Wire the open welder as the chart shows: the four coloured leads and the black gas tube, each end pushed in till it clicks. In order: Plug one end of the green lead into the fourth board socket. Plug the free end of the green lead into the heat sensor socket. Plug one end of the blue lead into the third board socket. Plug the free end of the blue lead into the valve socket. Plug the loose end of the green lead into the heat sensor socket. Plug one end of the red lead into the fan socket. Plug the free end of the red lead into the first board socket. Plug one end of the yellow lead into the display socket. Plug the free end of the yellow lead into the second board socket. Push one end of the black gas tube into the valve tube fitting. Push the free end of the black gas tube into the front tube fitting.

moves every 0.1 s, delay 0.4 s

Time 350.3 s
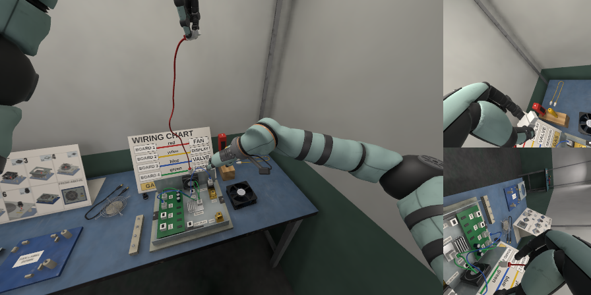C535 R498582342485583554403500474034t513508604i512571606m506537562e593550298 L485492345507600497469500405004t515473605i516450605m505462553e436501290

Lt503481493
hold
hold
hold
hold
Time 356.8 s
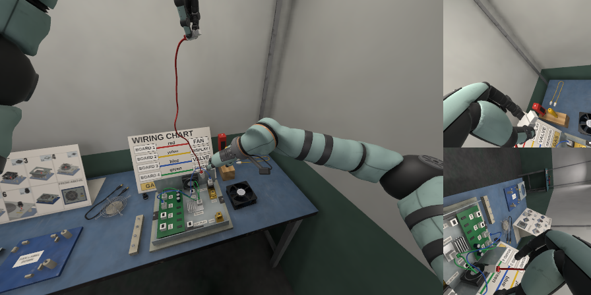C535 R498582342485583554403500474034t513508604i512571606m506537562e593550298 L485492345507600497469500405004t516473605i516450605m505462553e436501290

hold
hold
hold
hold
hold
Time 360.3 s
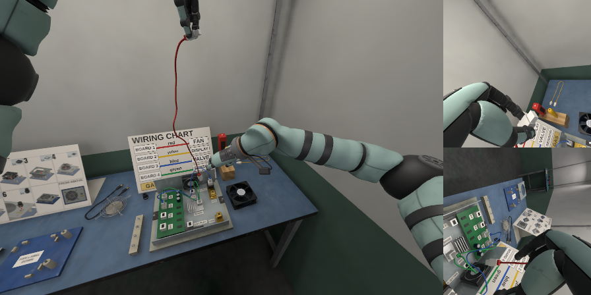C535 R498582342485583554403500474034t513508604i512571606m506537562e593550298 L485492345507600497469500405004t516473605i516450605m505462553e436501290

hold
hold
hold
hold
hold
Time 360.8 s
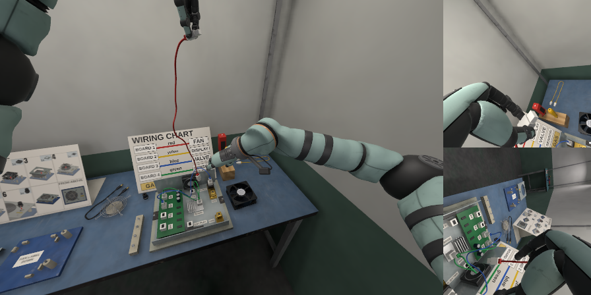C535 R498582342485583554403500474034t513508604i512571606m506537562e593550298 L485492345507600497469500405004t516473605i516450605m505462553e436501290

hold
hold
hold
hold
hold
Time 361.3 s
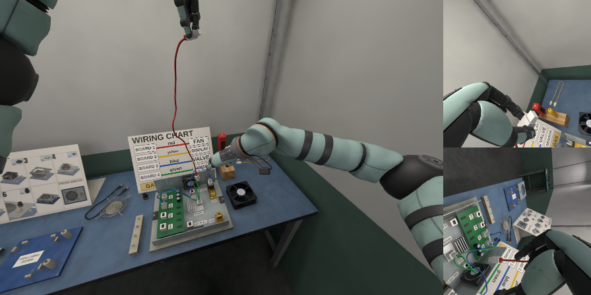C535 R498582342485583554403500474034t513508604i512571606m506537562e593550298 L485492345507600497469500405004t516473605i516450605m505462553e436501290

L500486501500497500500
L500475503500493500500
L502482502501491500500
L502493501501491500500
L500498502501491500500
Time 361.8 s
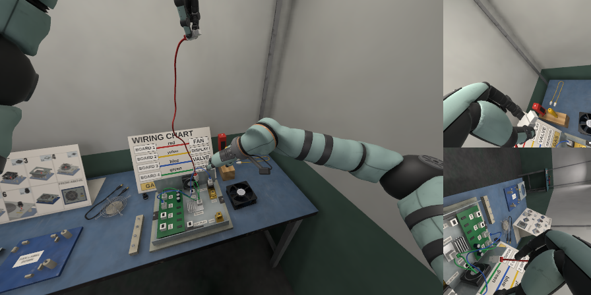C535 R498582342485583554403500474034t513508604i512571606m506537562e593550298 L485490345507600497471499404004t516473605i516450605m505462553e439499289

L499499503501492500500
L499499501500495500500
hold
hold
hold
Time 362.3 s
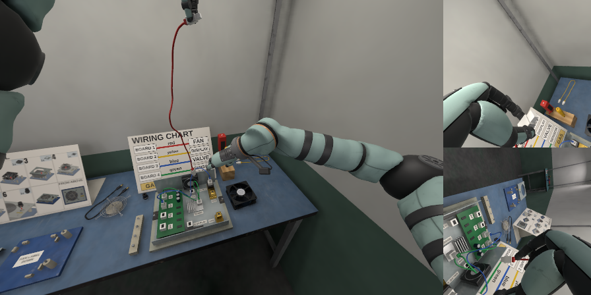C535 R498582342485583554403500474034t513508604i512571606m506537562e592550298 L485485348508600499487500401004t516473605i516450605m505462553e447495286

hold
hold
L499500498
hold
hold
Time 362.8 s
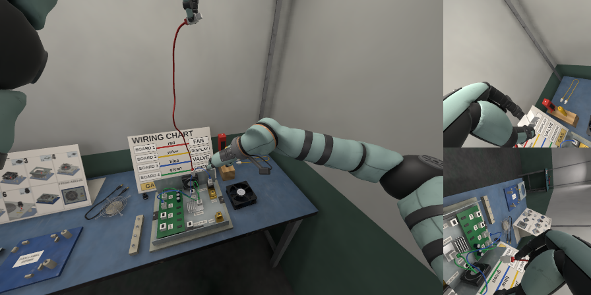C535 R498582342485583554403500474034t513508604i512571606m506537562e593550298 L485485348508600499489500401004t516473605i516450605m505462553e447495286

hold
Lt504481493
hold
hold
L499499498
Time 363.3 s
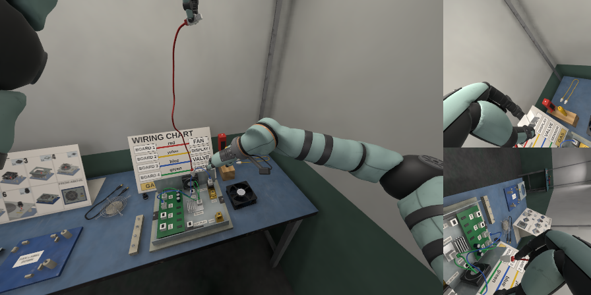C535 R498582342485583554403500474034t513508604i512571606m506537562e593550298 L485485348508600499488500401004t516473605i516450605m505462553e447495286

Lt500481493
hold
hold
hold
R489501500501504500500
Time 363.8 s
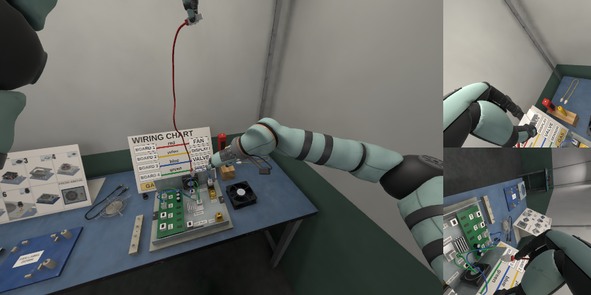C535 R498582342485583554403500474034t513508604i512571606m506537562e593550298 L485485348508600499488500401004t519473605i516451605m505462553e447495286

R477504501503508499500
R467507502503512498500
R460509503504515498500
R457508504505516499500
R458507504505516499500 Lt499481493
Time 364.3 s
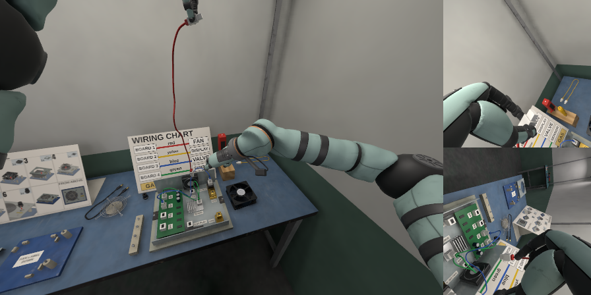C535 R493583343489582556402501480034t513508604i512571606m506537562e588550300 L485485348507600499488500401004t518473605i516451605m505462553e447495286

R464506503504514499500
R473505501503510499500e464498502
R486502500502506500500
hold
hold
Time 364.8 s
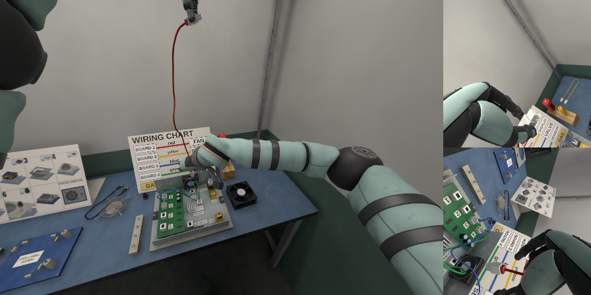C535 R473588346509578562400505508034t513508604i512571606m506537562e564550305 L485485348508600499489500401004t517473605i516451605m505462553e447495286

hold
R500499498
hold
hold
hold
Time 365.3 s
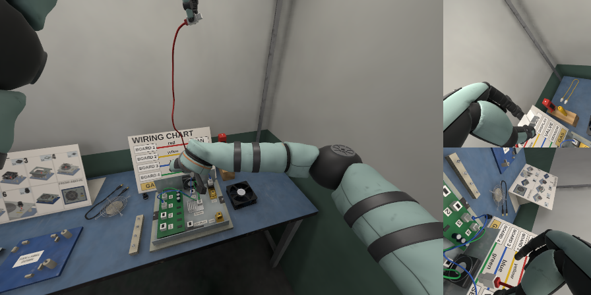C535 R469589346512577563401505513034t513508604i512571606m506537562e559549305 L485485348508600499488500401004t517473605i516451605m505462553e447495286

hold
R501498499
hold
hold
hold
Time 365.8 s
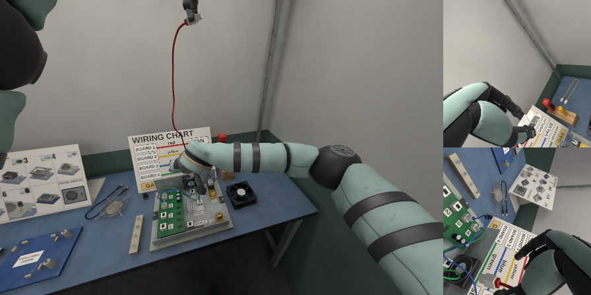C535 R469589346512577563401505513034t513508604i512571606m506537562e559549305 L485485348508600499488500401004t517473605i516451605m505462553e447495286

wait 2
R502503501500501500500t500502500
R503508504501502501500t500508500i501494500
R504512506501503501500t500503500i500499500
R504513506500503501500t500505500i500496500
R504510506t500504500i500495500
R503507506501501500500i500495500
R503505504t500504500i500494500
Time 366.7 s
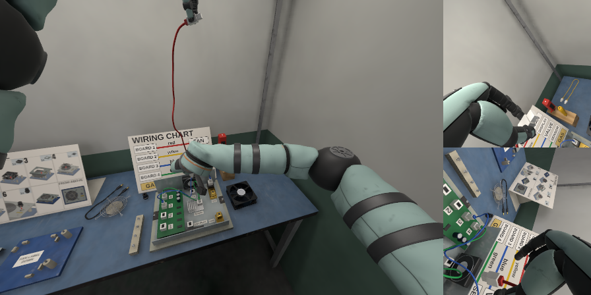C535 R470592348513577563401504515028t513512604i513568606m506537562e559552305 L485485348508600499488500401004t517473605i516451605m505462553e447495286

R502503502t500504500
R502501501t500505499i501493498
Rt499500500i500499500
Rt499500500
Rt500500501i500500501
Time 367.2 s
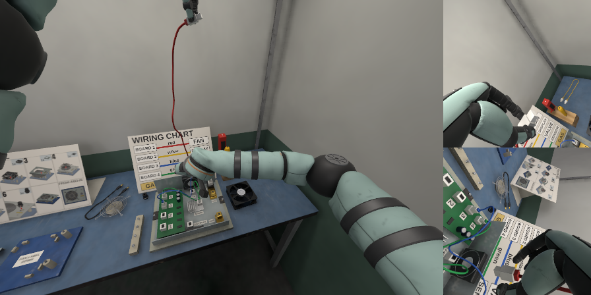C535 R471597351514577563402503518020t513517604i513562606m506537562e560556305 L485485348508600499488500401004t517473605i516451605m505462553e447495286

Rt500504500i500495500 Lt499481493
Rt500505500i500494500
Rt500505500i500494500
Rt500504500i500494500
Rt500504500i500494500
Rt500504500i501494500
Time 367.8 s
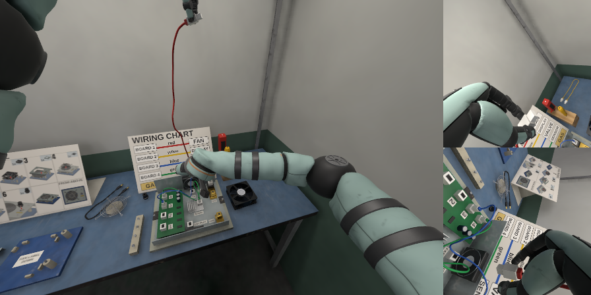C535 R471598351514577563402503518014t513521604i513557606m506537562e560556305 L485485348508600499488500401004t516473605i516451605m505462553e447495286

Rt500504500i501493500 Lt504481493
Rt500501500
Rt501510497i502489495
Rt502520492i504480490m500500497
Rt503528487i505475485
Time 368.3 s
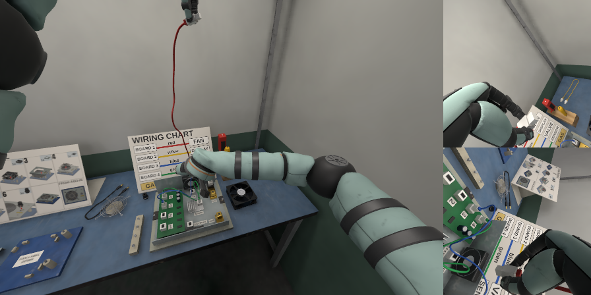C535 R471598351514577563402503518004t513526605i513549606m506537562e560556305 L485485348508600499488500401004t513473605i516451605m505462553e447495286

Rt503526488i505476487
Rt503526488i505475486m500500497
hold
Rt504526489m500500497
hold
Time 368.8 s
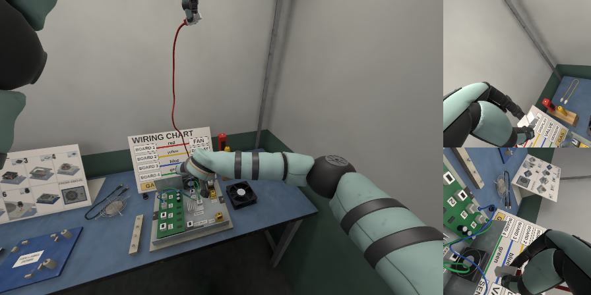C535 R471598351514577563402503518001t512528604i514546605m506537559e560556305 L485485348508600499488500401004t514473605i516451605m505462553e447495286

Rm500500498 L498500498
R503494499501498496500 L489505497501503502500
R506489500503496492500m500500498 L477513495503506503500
R508485501504494488500 L465520494504508504500e448525515
R509482500505493485500 L457525494503510504500t504481493
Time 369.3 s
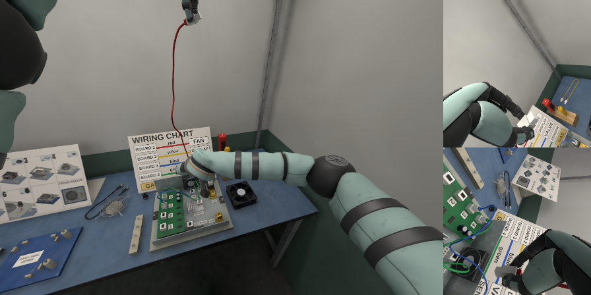C535 R471598351514577563402503518001t512528604i514546605m506537556e560556305 L485485348508600499488500401004t514473605i516451605m505462553e446495286

R510481500506492484500 L455526494503511505500
R511481500505492484500 L456527494504511506500
R513481499505493484500 L461527495504512506500
R513481499505493484500e496474496 L465528496504513506500
R513481500505493484500e496475495 L468532495505514507500
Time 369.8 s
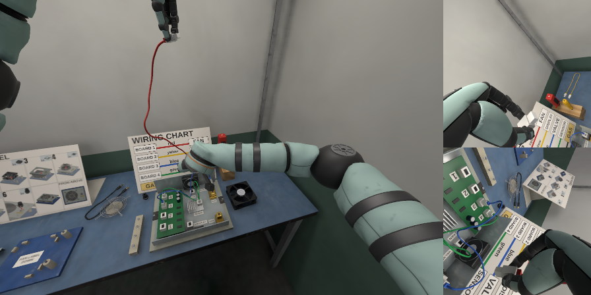C535 R476591352522568570403522509001t512528604i514546605m506537554e560544305 L469496346501600505475505403004t515473605i516451605m505462553e419508291

R512481500506493484500e497476495 L472536494505514507500
R512481500506493484500t506526488i505475487m500501499 L478538494505515507500
R511481500505493485500 L483539494505516508500e478541494
R511481500505493485500 L491539492506516508500e483542494
R510482500505493484500 L498539491506516508500e486539493
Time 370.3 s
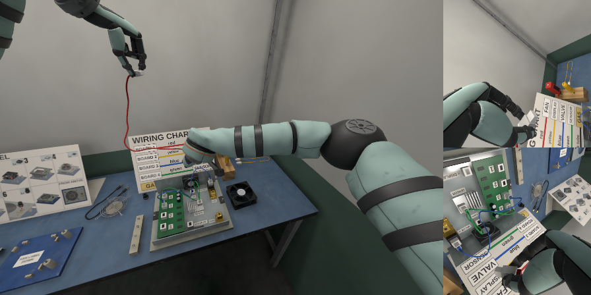C535 R483581353529552580413550499001t512528604i514546605m506537554e559530303 L447514344492598516452510413004t516473605i516451605m505462553e397528288

R507481499505493484500 L505538490506515508500e491536494
R506483499505493484500 L511539490506515508500e497539498
R506481500506493484500 L518537491505515507500e503536502
R505482501506493485500t502525489 L526535491505514507500e508533505
R504482501505493485500 L534533492505513507500e514530509
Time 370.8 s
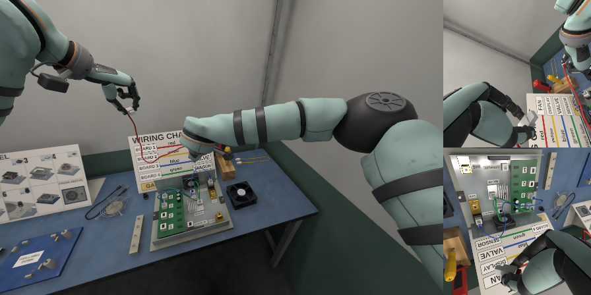C535 R488571355530534589433574494001t514529604i513547606m506538553e557519299 L441536341484594532427511432004t516473605i516451605m505462553e388549283

R504481501505493484500 L540531493505513506500e519528512
R503481501506493484500 L540530493504512506500e521528512
R503481501506492485500 L537530495504511505500
R502480501506492485500 L529533501504509504500
R502481501505493484500 L520537508503507503500
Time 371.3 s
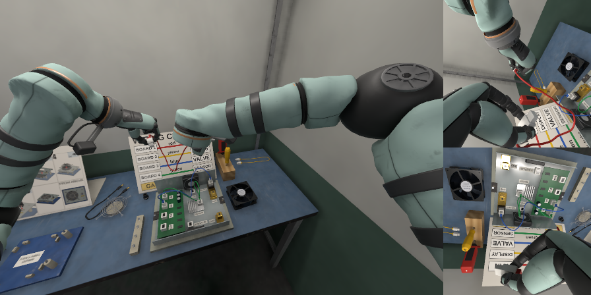C535 R490561356524516596459591495001t514529604i513547606m506538553e553510294 L454557338483587546411506455004t516473605i516451605m505462553e393567286

R501481501505493484500 L508540515502504502500
R500482501506493485500 L499541519e512539486
R499482501506493485500 L496537518e510534486
R498481500506493484500 L496529514500500500500e507524488
R498481500506493484500 L498516507e503512493
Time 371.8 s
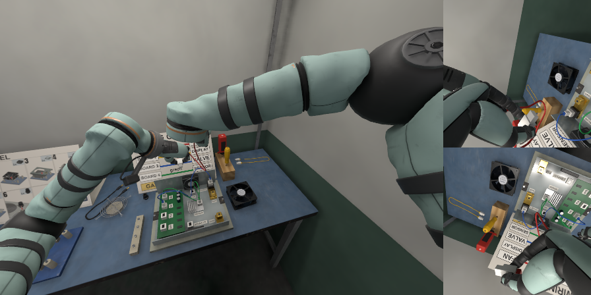C535 R490551357511500599489599502001t514529604i513547606m506538553e549503289 L469576340484582555404500472004t516473605i516451605m505462553e402585287

R498481501506492485500 L500504501
R497481501505492485500
R496480502505493484500
R495480502506493484500
R494481502506492485500
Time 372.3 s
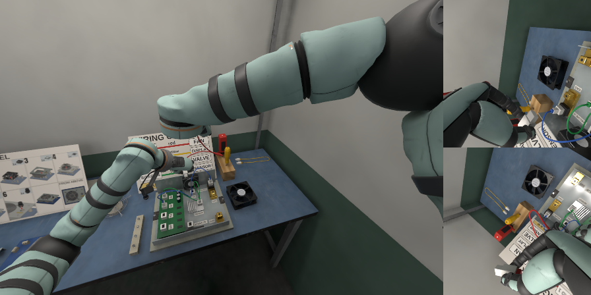C535 R488541359495487599518597513001t514529604i513547606m506538553e546498284 L468592347485582555404500473004t517473605i516451605m505462553e406595282

R494481501506492485500
R494480501506493485500t502525489i506474486 L501498499
R494480501506493484500
R493481501505492484500
R491481502506492485500
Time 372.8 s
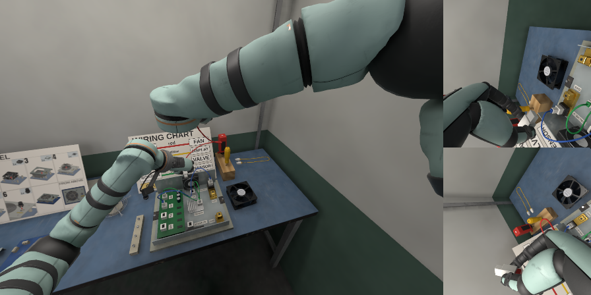C535 R484531360475482595543586528001t514529604i513547606m506538553e543494280 L468592348484582555404500472004t517473605i516451605m505462553e406595282

R490481503506493485500
R488480503506493485500
R487480502506492485500
R487480502505492484500
R486480502505492484500
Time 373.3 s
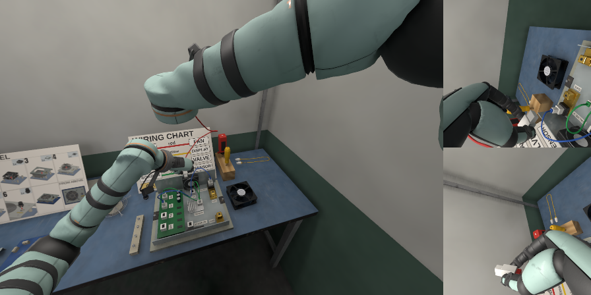C535 R479521362456482588561566544001t514529604i513547606m506538553e540492276 L468592348484582555404500472004t517473605i516451605m505462553e405595282

R484479501506492485500
R484479501506492485500
R485479502506493485500
R485479502506493485500 Lt500485495i500516493
R485479502506492485500 Lt500495499i499505498
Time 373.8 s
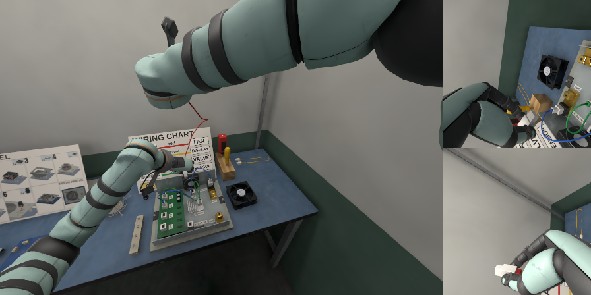C535 R470510364439490579570540559001t514529604i513547606m506538553e536492274 L468592348484582555404500472004t517473605i516451605m505462553e406595282

R487480502506492485500 Lt500501500i501500500
R489483501505493487500 Lt500501500i501499500
R490486500504495491500 Lt500499500i501500500
R495491499502497495500 Lt500500499i501500500
Rt501525489i505473485 Lt501503500i501496500
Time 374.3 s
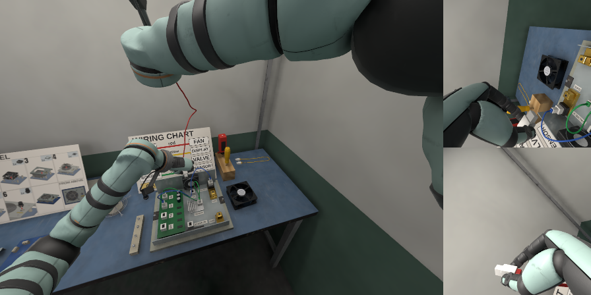C535 R460500365427502569568512572001t514529604i513547606m506538553e533493274 L468592348484582555404500472006t516474605i515450605m505462553e406595282

Lt498509499i499489500m500501504
Lt498514499i498484499m500501506
Lt497515500i497484500m500501506
Lt498510500m500500505
Li498495500m500500504
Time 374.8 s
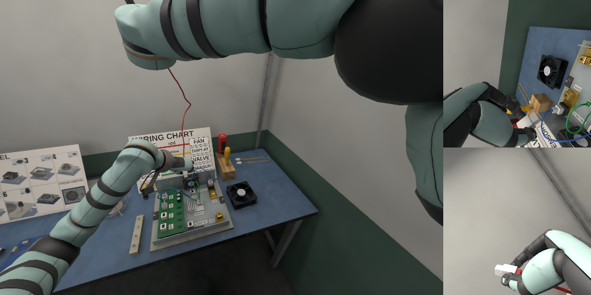C535 R456496366424508564564501577001t513529604i514547606m506538553e532494274 L468592348484582555404500472010t517477605i517447606m505462553e406595282

Rt507524489 Lt499501500
hold
hold
Rt509524490
hold
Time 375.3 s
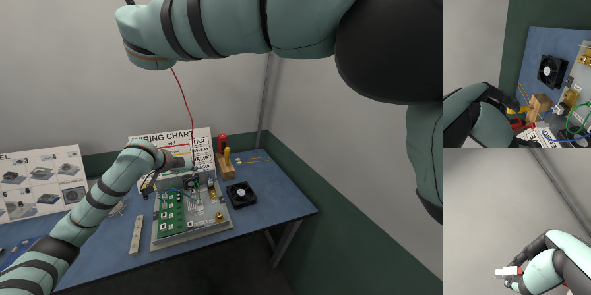C535 R456496366424508564564501577000t508529603i515546606m506538553e532494274 L468592348484582555404500472034t514493605i513429605m505464561e406595282

hold
Rt509525489i504474486
hold
R502498498 L502497500
hold
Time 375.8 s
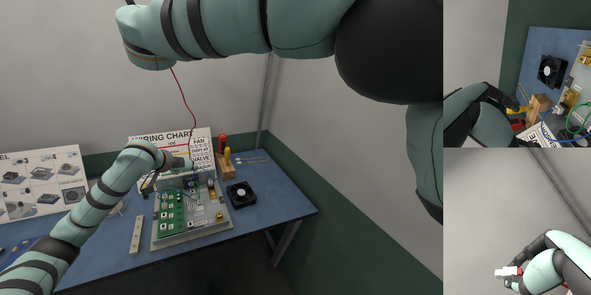C535 R456496366424508564564501577001t509529604i515546606m506538553e532494274 L468592348484582555404500472034t513492605i513429605m505463562e406595282

L502498499
hold
hold
hold
hold
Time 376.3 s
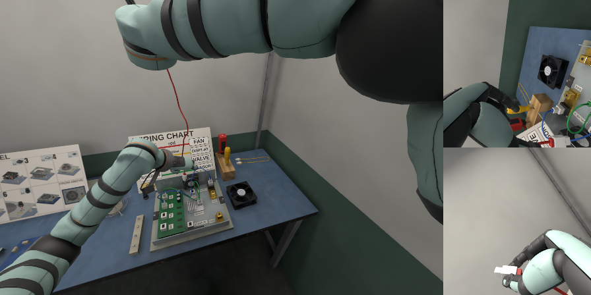C535 R456496366424508564564501577001t512528604i514546606m506538553e532494274 L468591348484582555404500472034t513492605i513429605m505463562e406595283

hold
hold
hold
hold
hold
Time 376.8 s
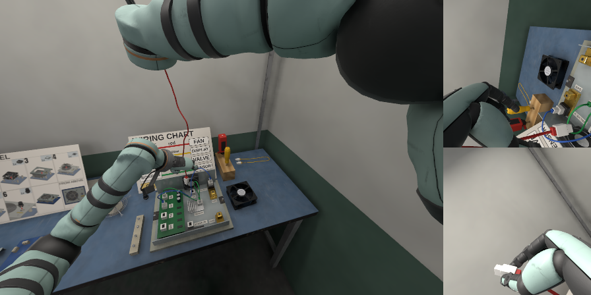C535 R456496366424508564564501577002t514528604i514546606m506538553e532494274 L468591348484582555404500472034t513492605i513429605m505463562e406595283

hold
hold
hold
hold
hold
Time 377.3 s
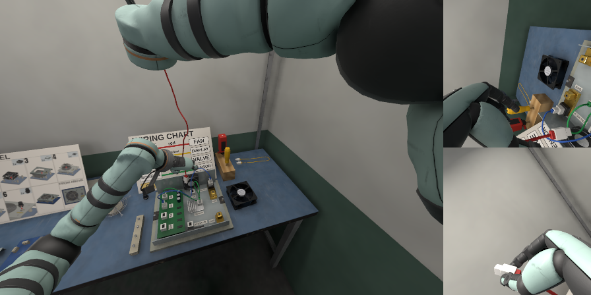C535 R456496366424508564564501577002t515528604i514546606m506538553e532494274 L468591348484582555404500472034t513492605i513429605m505463562e406595283

hold
hold
hold
hold
hold
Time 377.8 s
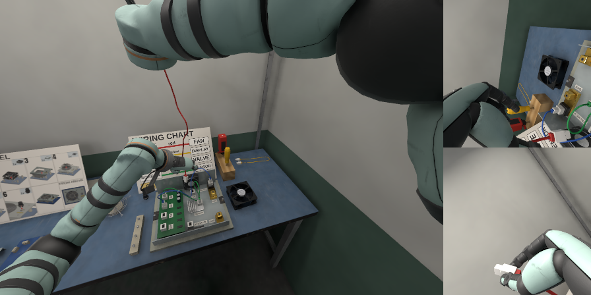C535 R456496366424508564564501577002t515528604i514546606m506538553e532494274 L468591348484582555404500472034t513492605i513429605m505463562e406595283

hold
hold
hold
hold
hold
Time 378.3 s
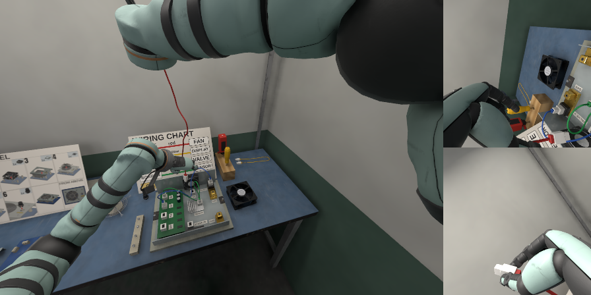C535 R456496366424508564564501577002t515528604i514546606m506538553e532494274 L468591348484582555404500472034t513492605i513429605m505463562e406595283

hold
hold
hold
hold
hold
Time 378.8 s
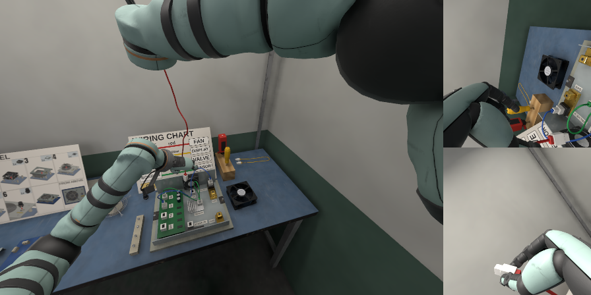C535 R456496366424508564564501577002t515528604i514546606m506538553e532494274 L468591348484582555404500472034t513492605i513429605m505463562e406595283

hold
Rt502526488
hold
hold
hold
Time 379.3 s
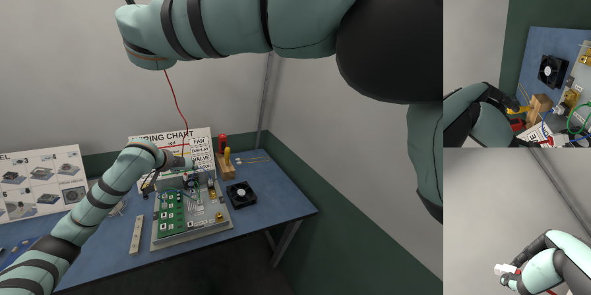C535 R456496366424508564564501577002t515528604i514546606m506538553e532494274 L468591348484582555404500472034t513492605i513429605m505463562e406595283

hold
hold
L502500500500496501500
L503501501500492502500
L503502503500488502500
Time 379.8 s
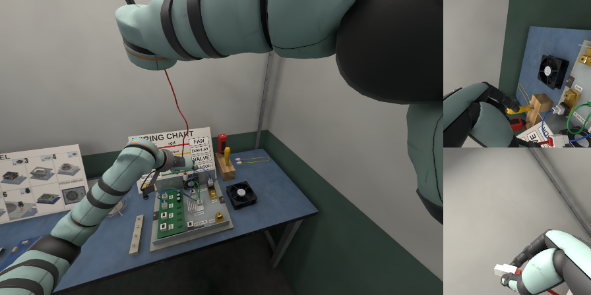C535 R456496366424508564564501577002t514528604i514546606m506538553e532494274 L468591348484582555404500472034t513492605i513429605m505463562e406595283

L504503504500485502500
L504504505500485503500
L503504505499485503500
L504503505499484503500
L504504505500484503500e519502508
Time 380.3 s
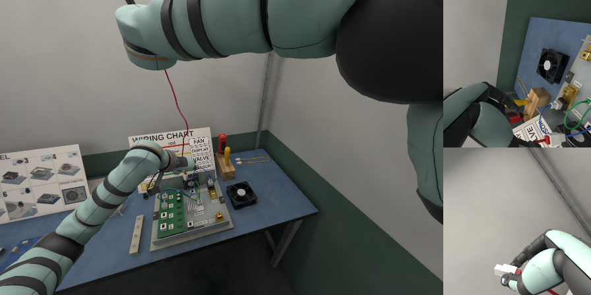C535 R456496366424508564564501577002t514528604i514546606m506538553e532494274 L468593349475582552409498459034t513492605i513429605m505463562e409595285

L504504505500484503500
L503503505500484503500
L504503505500485503500
L504504505500485503500
L503503504499487503500
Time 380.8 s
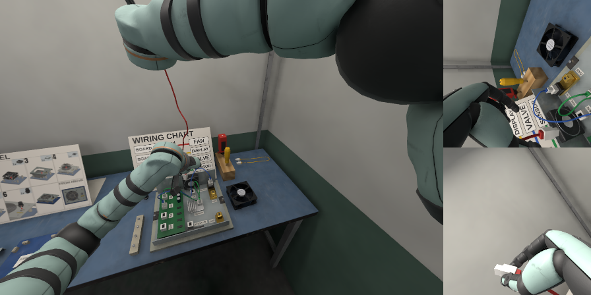C535 R456496366424508564564501577002t514528604i514546606m506538553e532494274 L469596352456581540426493433034t513492605i513429605m505463562e418595290

L503501503500490502500
L502500501
L501499499500499501500
hold
hold
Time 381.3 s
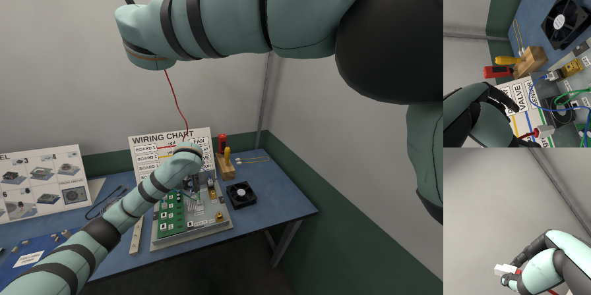C535 R456496366424508564564501577002t514528604i514546606m506538553e531494274 L470599355443579525447488416034t513492605i513429605m505463562e428595293

hold
hold
hold
hold
hold
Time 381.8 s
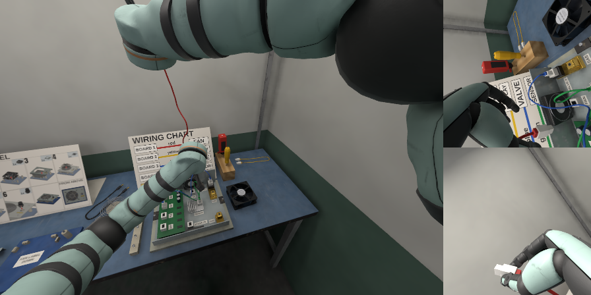C535 R456496366424508564564501577002t514528604i514546606m506538553e531494274 L470599356442578523450488415034t513492605i513429605m505463562e429595293

L498504501t500498500i500502500
L494509504500499501500t500495500i500506500
L491512505t500498500i500502500
L490514506500500501500t500496500i500505500
L491513505499500501500t500496500i500505500
